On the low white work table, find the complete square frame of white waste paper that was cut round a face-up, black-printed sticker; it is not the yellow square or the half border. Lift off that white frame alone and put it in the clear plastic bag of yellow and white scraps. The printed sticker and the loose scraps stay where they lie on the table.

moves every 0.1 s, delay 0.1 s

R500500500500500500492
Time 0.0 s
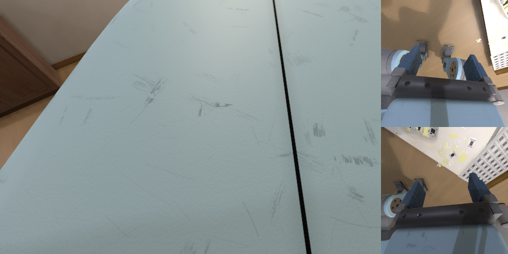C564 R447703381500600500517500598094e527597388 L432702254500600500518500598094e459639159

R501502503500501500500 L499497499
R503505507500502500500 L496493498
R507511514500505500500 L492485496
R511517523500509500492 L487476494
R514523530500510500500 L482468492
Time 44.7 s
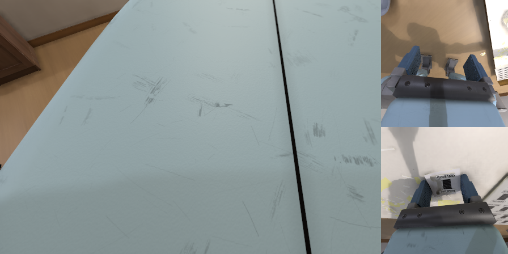C564 R471744420499600500559500581059e506621366 L407657242500600500518500598094e440630150

R500501499500500500495
hold
R500501500
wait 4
R500499500
R500497500
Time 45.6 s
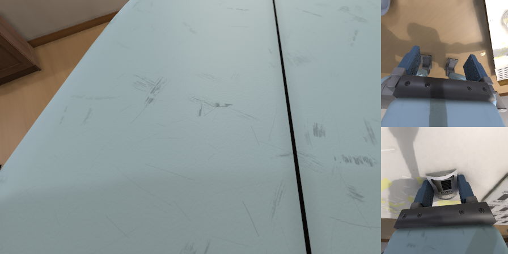C564 R471744420499600500559501581054e507621366 L407657242500600500518500598094e441630150

R500493501
R500490500
R500488500
R500487500
R499489501
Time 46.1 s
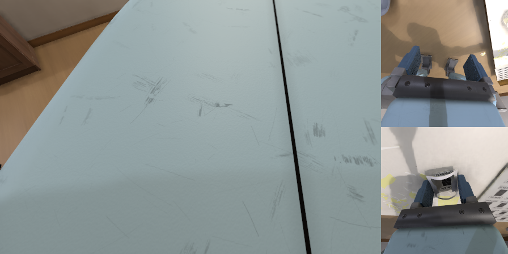C564 R471739420499600500559500581054e517617371 L407657242500600500518500598094e440630150

R498492501
R499496501
R499498501
hold
hold
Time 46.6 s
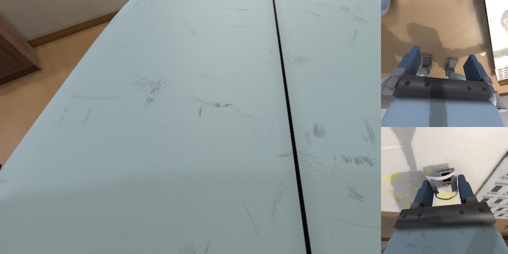C564 R470736420499600500559500581054e519616372 L407657242500600500518500598094e441630150

hold
R498498501501500501495
R496494502502501502492
R493489506505502505500
R489484508507502508500
R485478510507502509500
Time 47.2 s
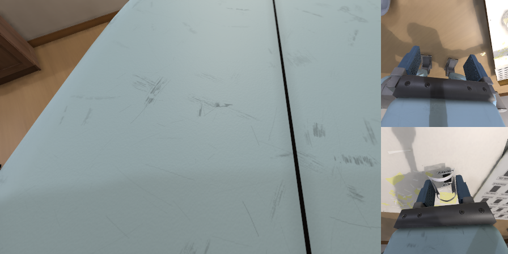C564 R467732422494600506560499580046e524613375 L407657242500600500518500598094e441630150

R483473513507503508500
R480468515508503508500e512481516
R477464516508503509500
R476462517507503509500
R476463517507502508500
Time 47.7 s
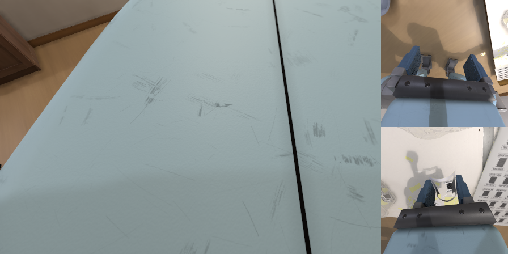C564 R456715430479595521565498576046e531603383 L407657242500600500518500598094e441630150

R476463517508502508500
R475463518508503509500
R474464519507503509500
R472467519507503508500
R470470522508503508500
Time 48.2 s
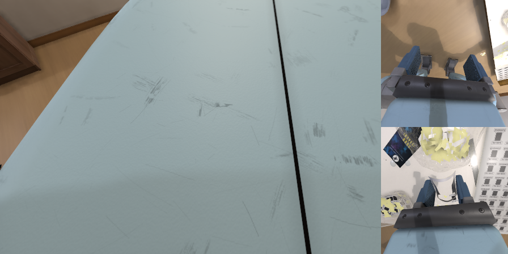C564 R442694440465587536569498572046e532598386 L407657242500600500518500598094e440630150

R467474523508502509500
R465479525508502509500
R464484526508503508500
R462488527508503508500
R462492527507503508500
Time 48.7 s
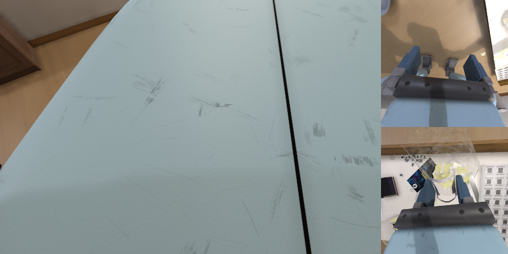C564 R423682454455574550573498568046e518604383 L407657242500600500518500598094e440630150

R462494526505502507500
R463497524504501504500
R470505520
R478512514
R489515507
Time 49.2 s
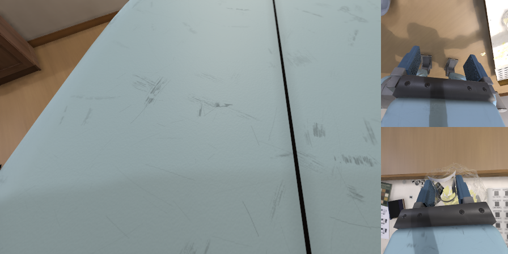C564 R405682467450566556575500567046e488603379 L407657242500600500518500598094e441630150

R497516501
R502514498
R503510497
R503507498
R502505498
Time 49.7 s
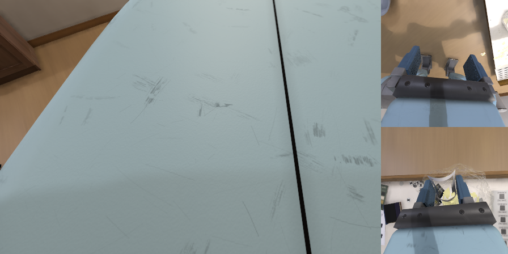C564 R404688467450566556575500567046e477603375 L407657242500600500518500598094e440630150

hold
hold
hold
R500501500500500500524
hold
R500500500
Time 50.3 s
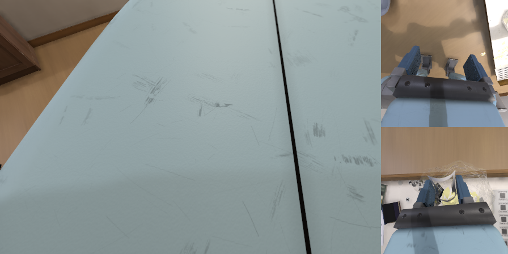C564 R404690467450566556575500566046e476603374 L407657242500600500518500598094e441630150

R500499500
hold
hold
hold
hold
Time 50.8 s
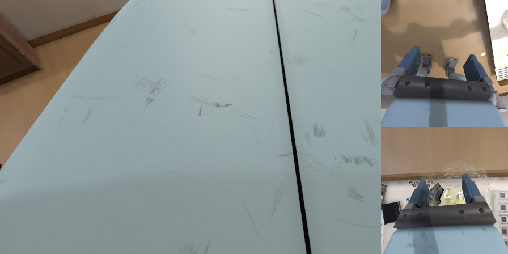C564 R404689467450566556575500567070e477603374 L407657242500600500518500598094e441630150

R500499500
R500498500
R500495500
R501491499e527501512
R506486495e542501517
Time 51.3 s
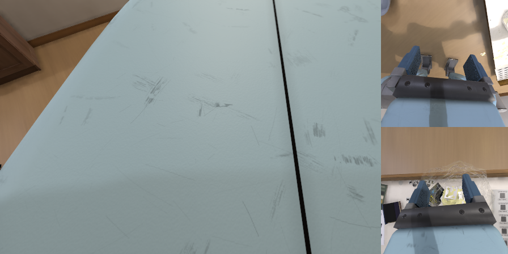C564 R404688467450566556575500566070e484603377 L407657242500600500518500598094e441630150

R509481490e551502516
R517481485
R526488479
R533496474499500500500
R537501471497499498500
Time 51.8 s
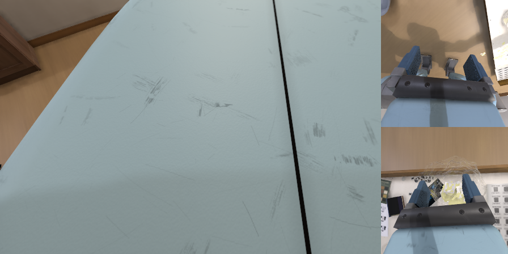C564 R414680458451566556575499566070e515605383 L407657242500600500518500598094e440630150

R539507471495498495500
R539513472493497493500
R538519473492496492500
R537524475492496492500e521484508
R536530477492497492492e514488505
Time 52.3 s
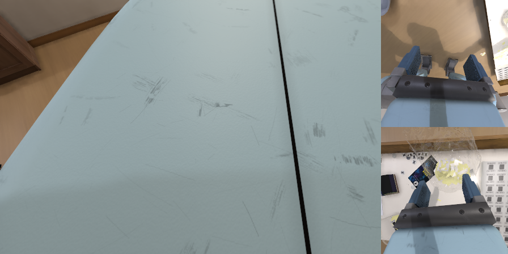C564 R434686443456577546571498570070e534598386 L407657242500600500518500598094e440630150

R534533479493497492500e508493503
R532535481493497492478e503497502
R531537482492497492500e500501500
R530537483492497492486
R530537483492497492500
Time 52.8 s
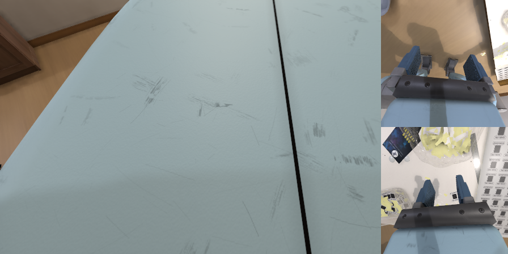C564 R453705431466588532567498574038e536597387 L407657242500600500518500598094e441630150

R530537483493497491485
R529536483493496491500
R527537484492496492489
R521538488493497492500
R514536491494498493500
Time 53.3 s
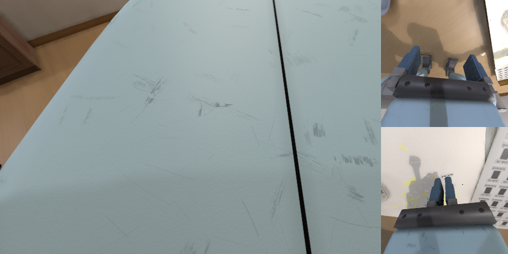C564 R468726422479596517561499579003e531604382 L407657242500600500518500598094e440630150

R508531495495498494500
R504524498496498496500
R501516499
R500509500
hold
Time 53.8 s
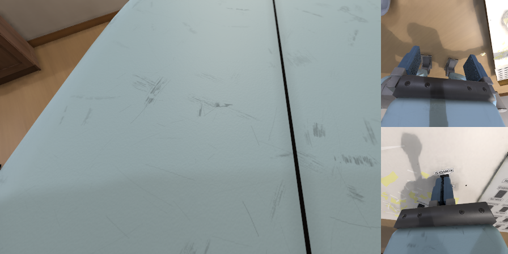C564 R471739420486599510559501581003e522615374 L407657242500600500518500598094e441630150

hold
hold
hold
hold
hold
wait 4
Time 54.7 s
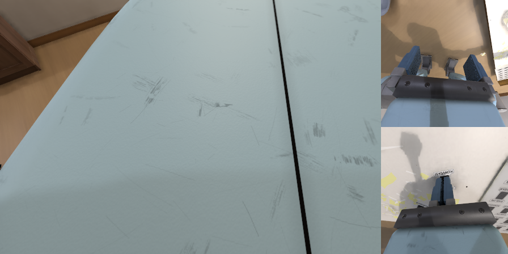C564 R471740420486599510559500581003e522615374 L407657242500600500518500598094e440630150

hold
hold
R500502500
R500505501
R500506500
R501504500
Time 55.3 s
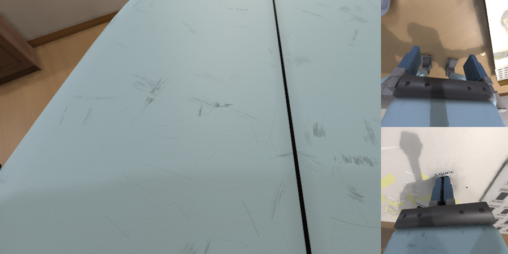C564 R471741420486599510559500581003e520616372 L407657242500600500518500598094e441630150

R501503501
R500503500
R500503499
R500502500
R500501500501501500497
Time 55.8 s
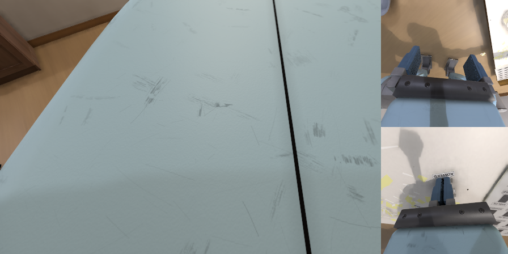C564 R472743420486599510559500581003e519618371 L407657242500600500518500598094e440630150

R500502500
R499502501500500500505
R497502503500500500506
R495502505
R494502506
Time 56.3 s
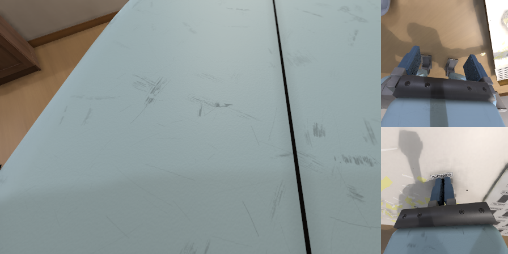C564 R471743421486598511560500580003e516618370 L407657242500600500518500598094e440630150

R495502506
R494502505
R495502504
R496502504
hold
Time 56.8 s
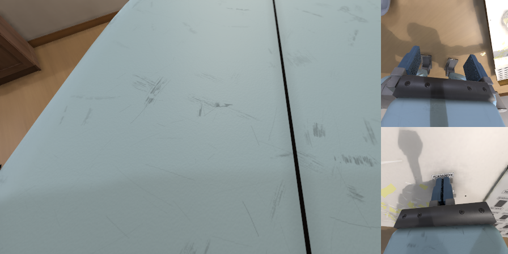C564 R468743425486599511560500580002e510619368 L407657242500600500518500598094e440630150

R499501500
R499500500
R500498500
R500495500
R501493500
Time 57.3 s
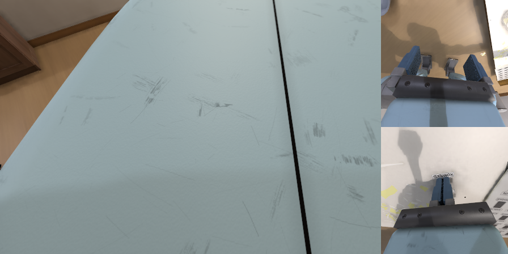C564 R468742425486598511560500580002e512618370 L407657242500600500518500598094e441630150

R501495500
R500498499
hold
hold
R500493500499500499500
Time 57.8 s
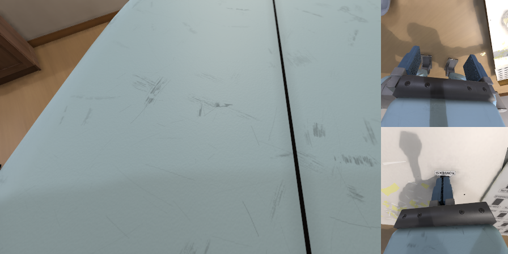C564 R468740425486598511560500580002e515617371 L407657242500600500518500598094e440630150

R500485500499500499522
R501476499499500498500
R501469497498500497531
R501462493497499497500e524464529
R502458489497500497521e523459530
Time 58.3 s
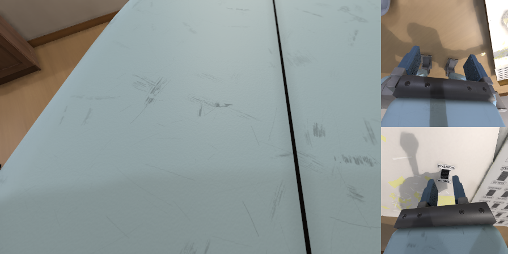C564 R468728424490599509560499580038e527604383 L407657242500600500518500598094e441630150

R504457485497500497500e521458527
R504458482497500497514
R503460481497500497500
R503463482497500497521
R502470485497500497500
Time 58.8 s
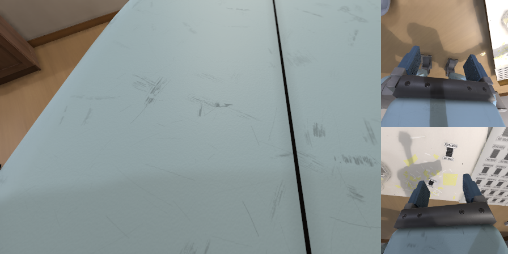C564 R470705415496600504559499580082e535581396 L407657242500600500518500598094e440630150

R502477488497500496500
R502485492497500497500
R501491495
R500496498
hold
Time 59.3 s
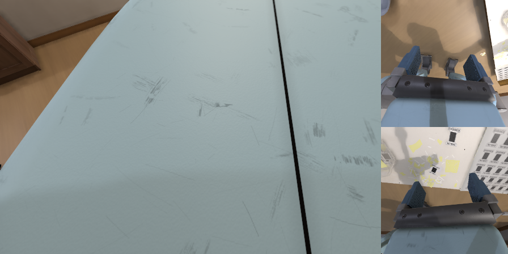C564 R471695410500600500559500580093e536574398 L407657242500600500518500598094e440630150

R500500500
hold
hold
hold
hold
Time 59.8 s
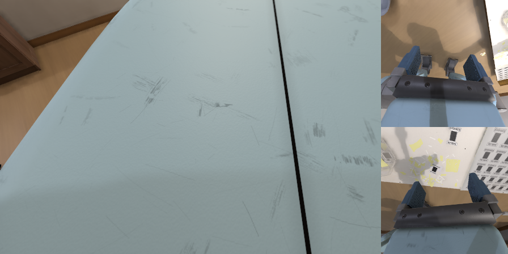C564 R471695410500600500559500580093e536574398 L407657242500600500518500598094e440630150

hold
hold
hold
hold
hold
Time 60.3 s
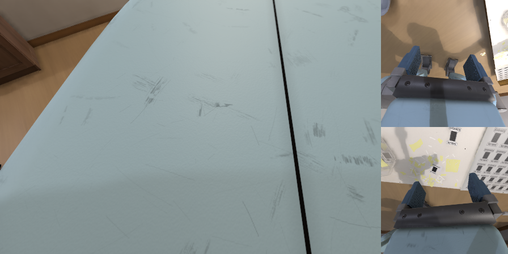C564 R471695410500600500559500580093e536574398 L407657242500600500518500598094e440630150

done
